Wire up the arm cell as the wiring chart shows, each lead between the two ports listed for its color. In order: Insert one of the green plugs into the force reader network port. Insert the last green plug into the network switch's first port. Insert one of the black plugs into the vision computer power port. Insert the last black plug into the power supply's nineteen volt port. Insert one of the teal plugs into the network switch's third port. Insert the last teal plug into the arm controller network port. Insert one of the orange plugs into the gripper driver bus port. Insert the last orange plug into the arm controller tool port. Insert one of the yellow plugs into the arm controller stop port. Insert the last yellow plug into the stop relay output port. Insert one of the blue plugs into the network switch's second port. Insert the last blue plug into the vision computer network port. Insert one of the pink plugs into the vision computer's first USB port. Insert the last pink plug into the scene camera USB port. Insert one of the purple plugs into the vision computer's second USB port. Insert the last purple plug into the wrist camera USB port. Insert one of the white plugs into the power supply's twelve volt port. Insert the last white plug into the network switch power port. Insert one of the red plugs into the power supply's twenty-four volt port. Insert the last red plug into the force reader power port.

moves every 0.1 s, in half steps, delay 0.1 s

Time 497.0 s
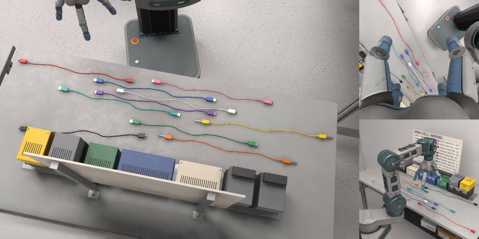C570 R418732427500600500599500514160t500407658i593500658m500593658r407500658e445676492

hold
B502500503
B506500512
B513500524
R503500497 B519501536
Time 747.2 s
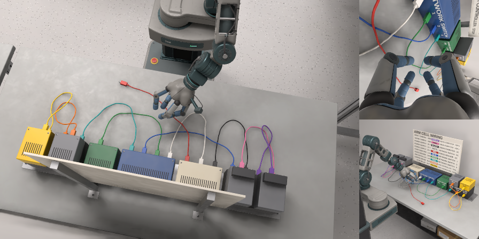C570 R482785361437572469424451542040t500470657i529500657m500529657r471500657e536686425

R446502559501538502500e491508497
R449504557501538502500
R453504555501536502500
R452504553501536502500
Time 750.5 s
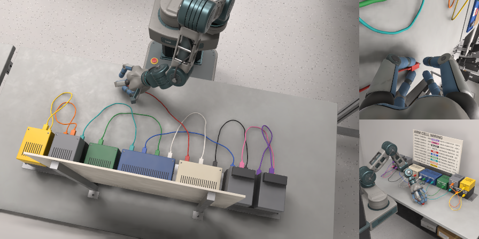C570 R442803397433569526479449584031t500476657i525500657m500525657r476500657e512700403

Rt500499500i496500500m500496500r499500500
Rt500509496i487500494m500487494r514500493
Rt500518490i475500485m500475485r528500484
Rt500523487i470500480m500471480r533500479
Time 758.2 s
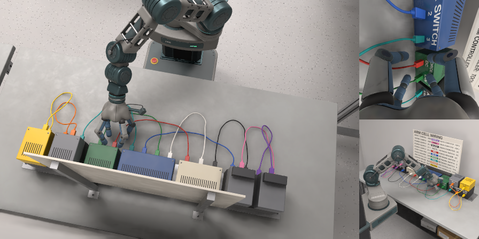C570 R439792334487572431421451463070t500455657i544500657m500543657r455500657e487699415

R509438548i501500500m500502500
R510428549503500498500m500499500
R509422552506500498500i498500500
R509420552506500498500
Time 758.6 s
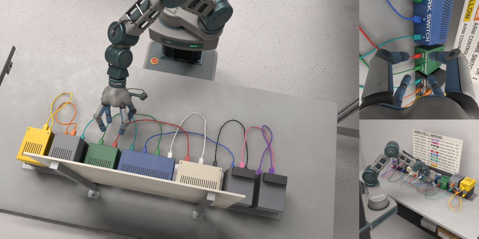C570 R441777345487573433421452462071t500455657i545500657m500545657r455500657e495689424

R510420549506500498500
R507426546506500498500
R507436541
R506450533503500498500e525476512
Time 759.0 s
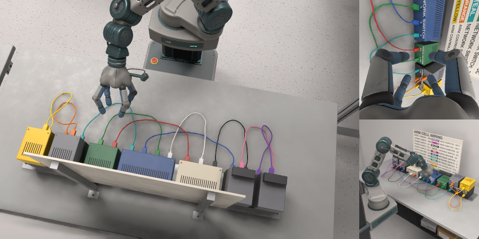C570 R443761355487576436421453461071t500455657i544500657m500545657r455500657e504682431

R504462524
R501480512503498498500
hold
R498498501500500500500
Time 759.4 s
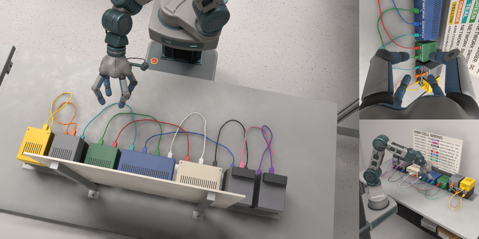C570 R444756358488577437420455460071t500455657i544500657m500545657r455500657e506680432

hold
hold
hold
hold
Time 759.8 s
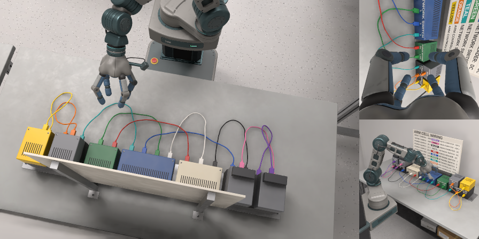C570 R444756358488577437420455460071t500455657i544500657m500545657r455500657e506680432

hold
hold
hold
hold
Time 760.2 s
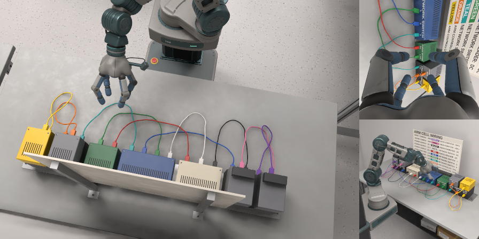C570 R444756358488577437420455460071t500455657i544500657m500545657r455500657e506680432

hold
hold
hold
hold
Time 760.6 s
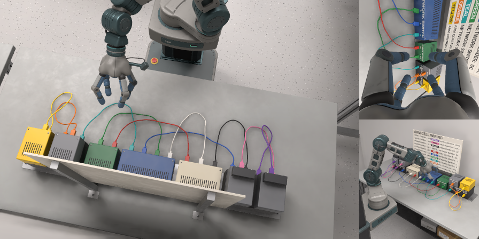C570 R444756358488577437420455460071t500455657i544500657m500545657r455500657e506680432

done
